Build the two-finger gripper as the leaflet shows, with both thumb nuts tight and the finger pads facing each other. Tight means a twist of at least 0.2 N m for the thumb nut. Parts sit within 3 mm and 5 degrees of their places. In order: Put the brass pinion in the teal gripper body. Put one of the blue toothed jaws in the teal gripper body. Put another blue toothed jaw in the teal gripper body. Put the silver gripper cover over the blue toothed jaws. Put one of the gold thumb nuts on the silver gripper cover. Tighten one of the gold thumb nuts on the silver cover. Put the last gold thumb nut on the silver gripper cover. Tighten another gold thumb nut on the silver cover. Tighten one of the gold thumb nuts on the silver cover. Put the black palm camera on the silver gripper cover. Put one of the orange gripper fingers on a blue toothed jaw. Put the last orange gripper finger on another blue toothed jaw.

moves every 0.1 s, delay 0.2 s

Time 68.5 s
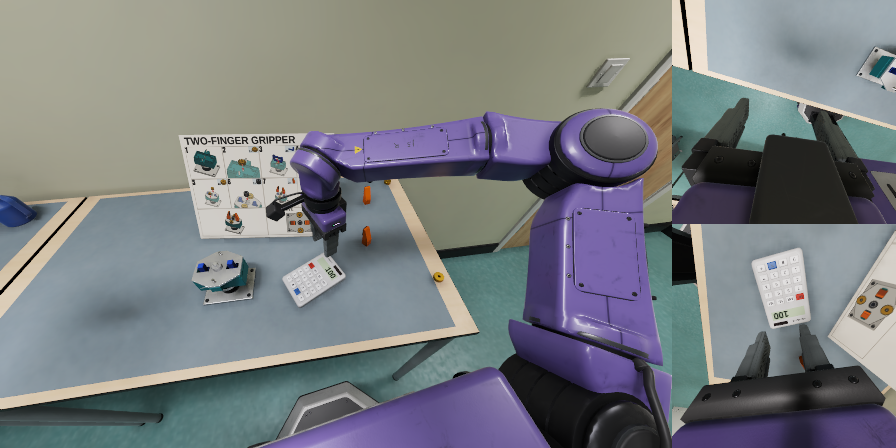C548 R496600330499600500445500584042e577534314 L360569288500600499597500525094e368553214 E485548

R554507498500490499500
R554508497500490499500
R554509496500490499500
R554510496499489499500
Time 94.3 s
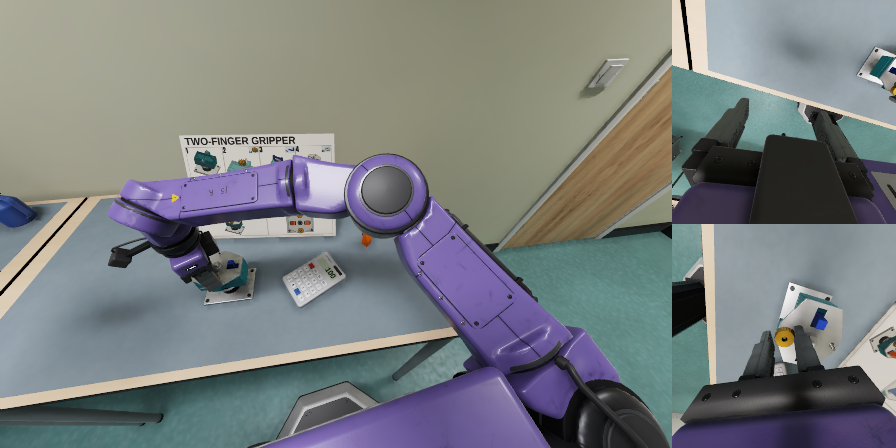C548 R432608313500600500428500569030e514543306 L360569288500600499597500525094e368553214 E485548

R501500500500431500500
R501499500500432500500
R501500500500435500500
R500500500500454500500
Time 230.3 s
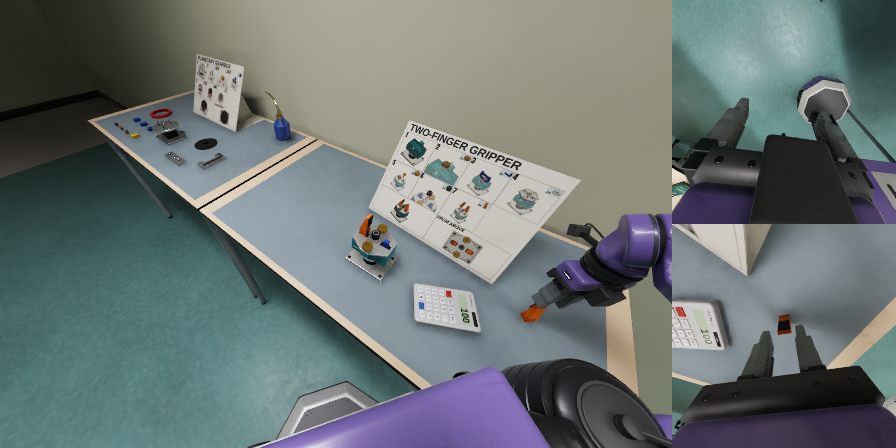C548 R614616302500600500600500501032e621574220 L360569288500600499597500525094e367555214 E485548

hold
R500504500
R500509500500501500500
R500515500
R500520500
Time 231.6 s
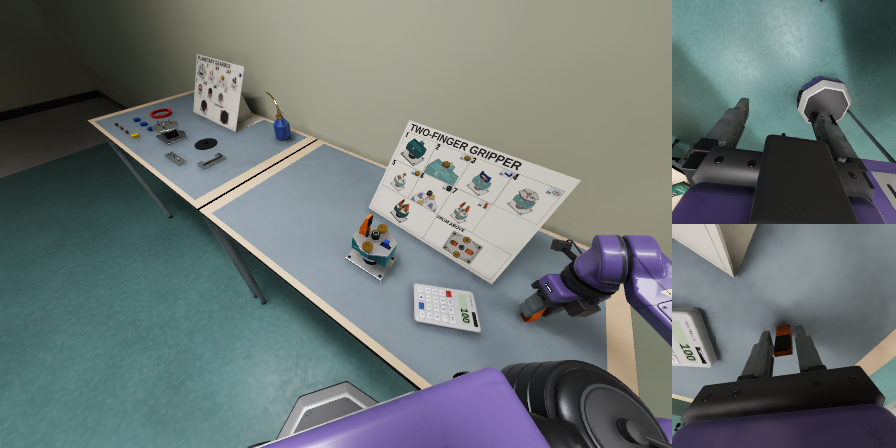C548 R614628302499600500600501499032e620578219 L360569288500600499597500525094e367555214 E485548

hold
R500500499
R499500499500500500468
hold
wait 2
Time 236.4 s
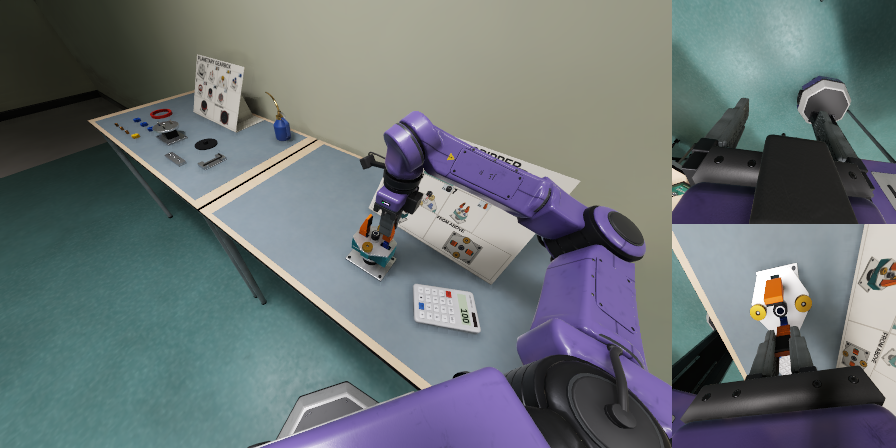C548 R530598339499600500563500578020e604569310 L360570288500600499597500525094e367556214 E485548

hold
hold
R500500500
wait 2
R499501500
R499501499
R499501499
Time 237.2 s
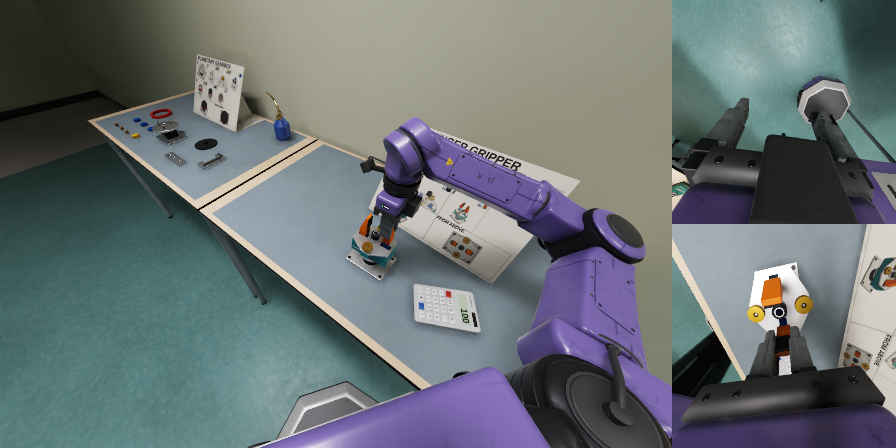C548 R530599339499600500563500578020e604570309 L360570288500600499597500525094e367556214 E485548

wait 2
R500501500
R500502500
R500504500
R500505500
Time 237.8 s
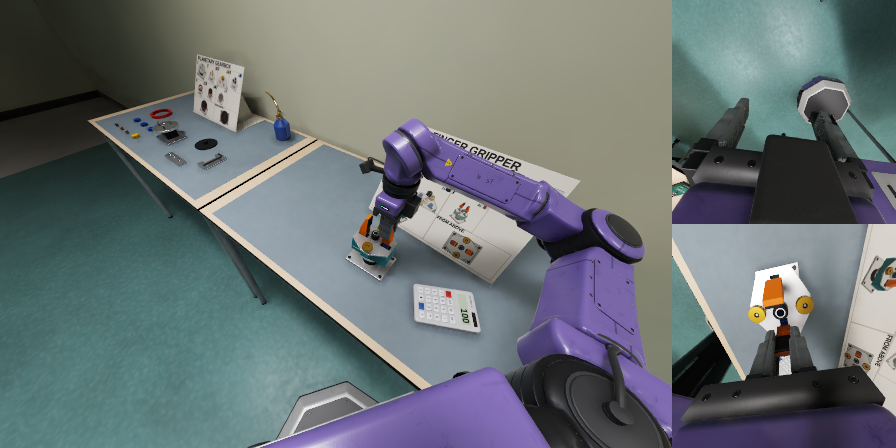C548 R530600339499600500563500578020e604570309 L360570288500600499597500525094e367556214 E485548

R500505500
hold
hold
R500500499
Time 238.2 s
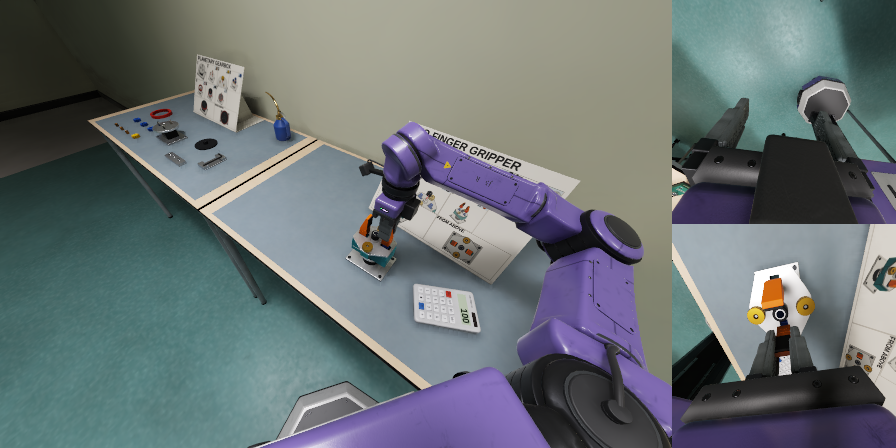C548 R530602339499600500563500578020e604571309 L360570288500600499597500525094e367556214 E485548

hold
hold
R500500500
hold
R500501500
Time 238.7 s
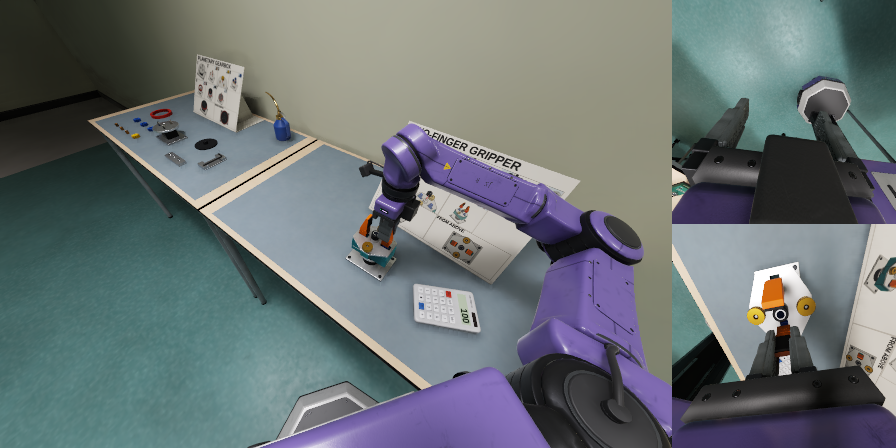C548 R530602339499600500563500578020e604571309 L360570288500600499597500525094e367556214 E485548

R500503500
R500504500
R500506499
R500506499
R500506500
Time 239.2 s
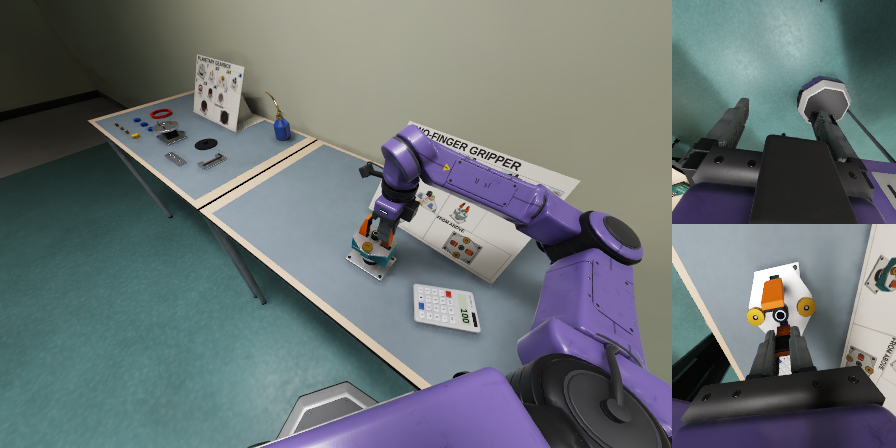C548 R530603339499600500563500578020e605572309 L360570288500600499597500525094e367556214 E485548

R500506500
R500507500
hold
hold
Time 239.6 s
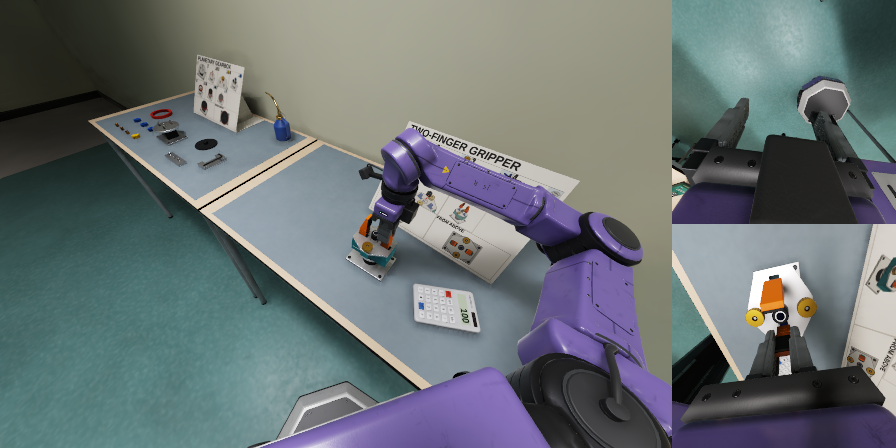C548 R530604339499600500563500578020e605572309 L360570288500600499597500525094e367556215 E485548

R500505500
R500504500
R500502500
R501500500
R501498500
R501497499
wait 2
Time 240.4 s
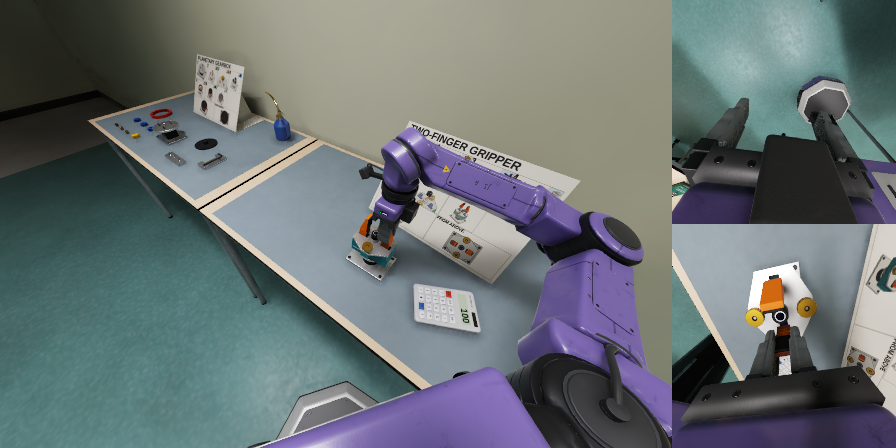C548 R530603339499600500563500578020e605571309 L360570288500600499597500525094e367555214 E485548

hold
R500499499
R499501499500500500517
hold
hold
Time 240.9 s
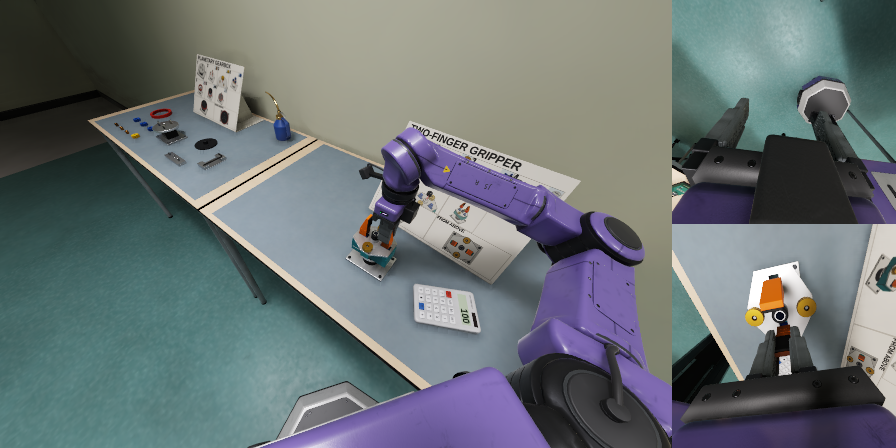C548 R530603338500600500563500578030e605571309 L360570288500600499597500525094e367555214 E485548

hold
hold
hold
R500493500500499500514
R500484500500499500529
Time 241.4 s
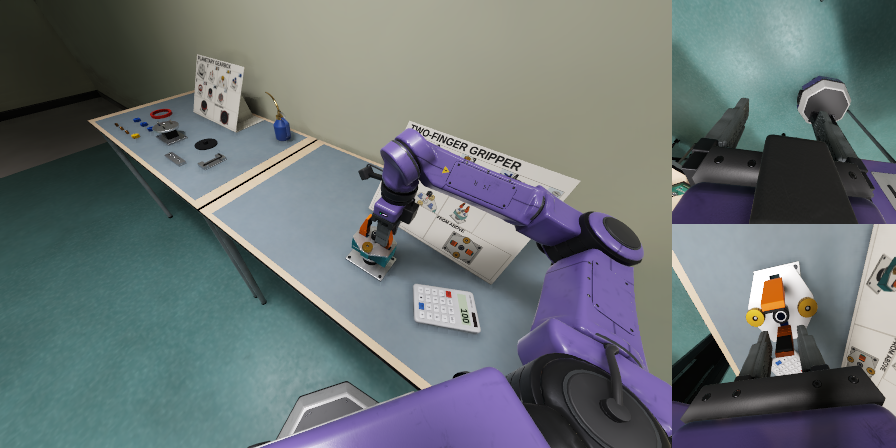C548 R530604338500600500563500578037e605572309 L360570288500600499597500525094e367556214 E485548

R500472501
R500465500500500500515
R503461498
R507461494500500500514
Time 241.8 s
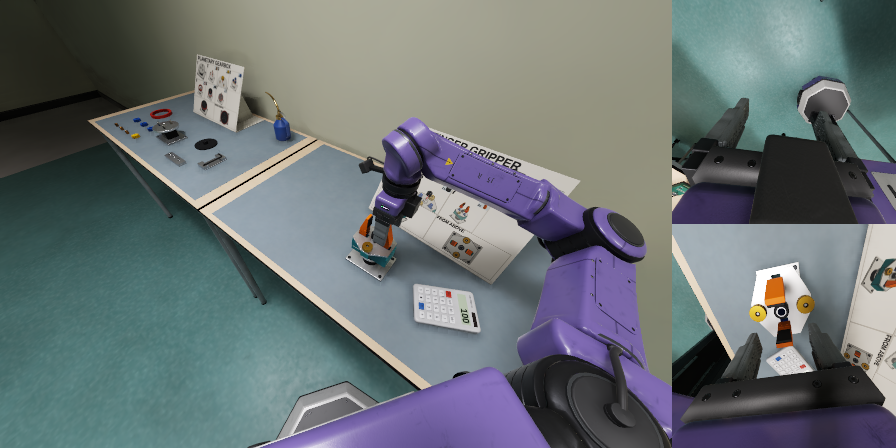C548 R530598339500600500562500579078e604569309 L360570288500600499597500525094e367556214 E485548

R512462491
R516464487
R519467484
R521472482e515481481
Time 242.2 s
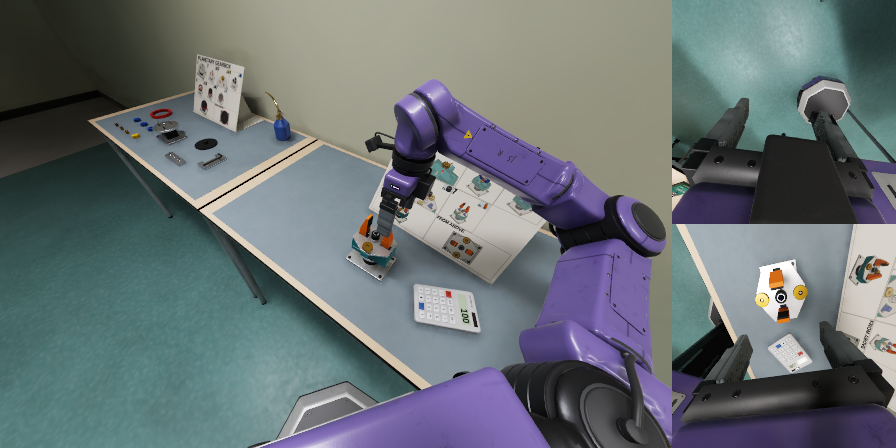C548 R533583336499600500562500579094e605561308 L360570288500600499597500525094e367556214 E485548

R520478484
R517484487e513485482
R510491492
R505496496
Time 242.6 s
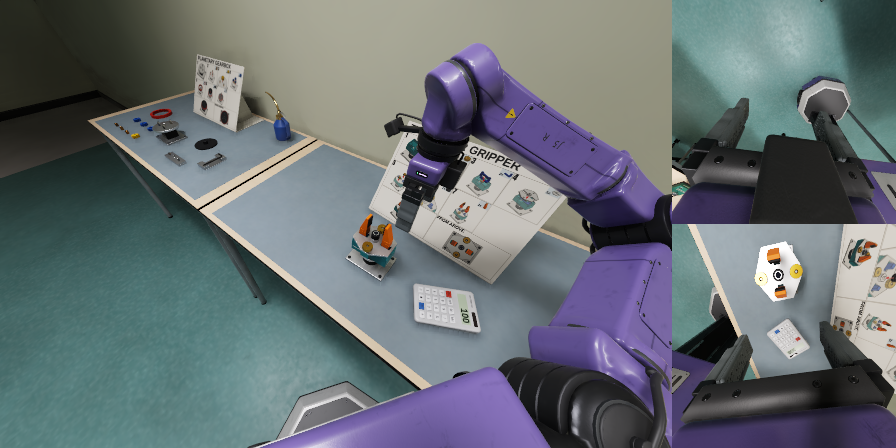C548 R539574331499600501562500579094e609556303 L360569288500600499597500525094e367555215 E485548

R501499499
hold
hold
hold
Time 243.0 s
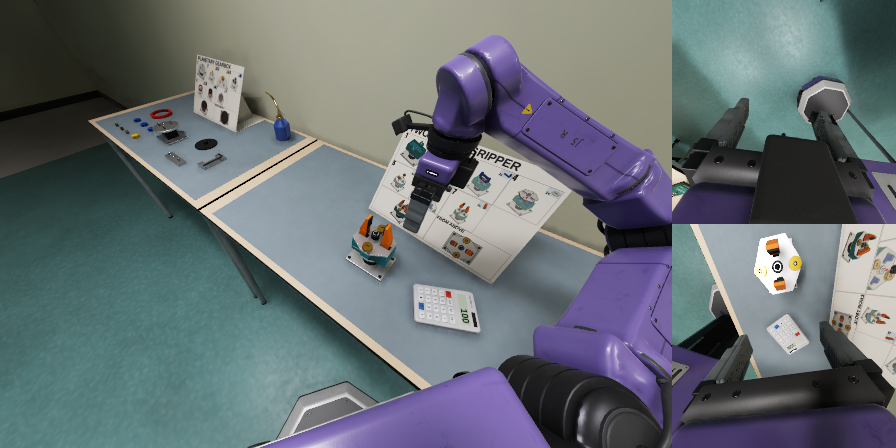C548 R541573329500600500562500579094e611554300 L360570288500600499597500525094e367556214 E485548

hold
hold
hold
hold
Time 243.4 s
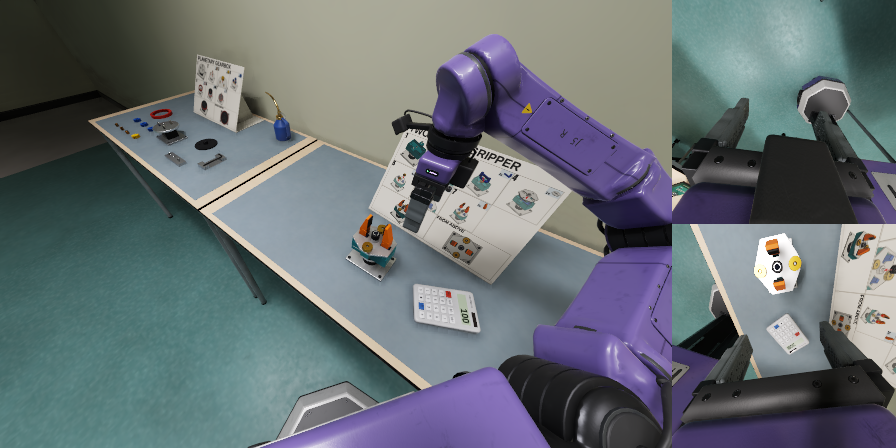C548 R541573329500600500562500579094e611554300 L360570288500600499597500525094e367556214 E485548

hold
hold
hold
hold
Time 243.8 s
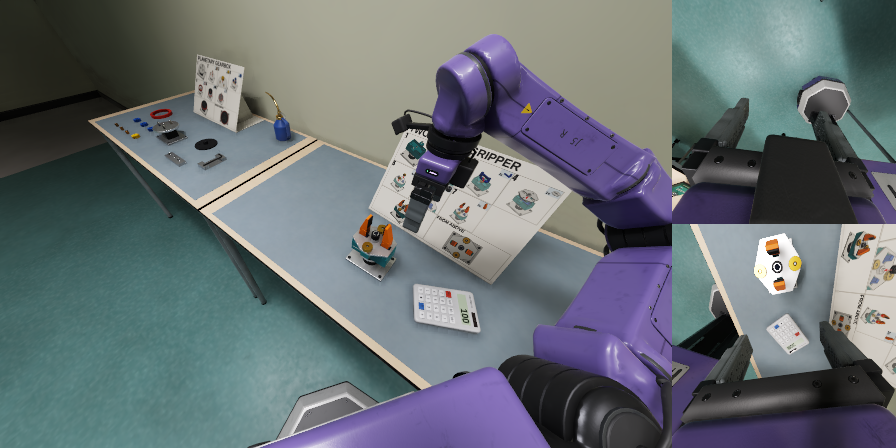C548 R541573329500600500562500579094e611554300 L360570288500600499597500525094e367556214 E485548

done
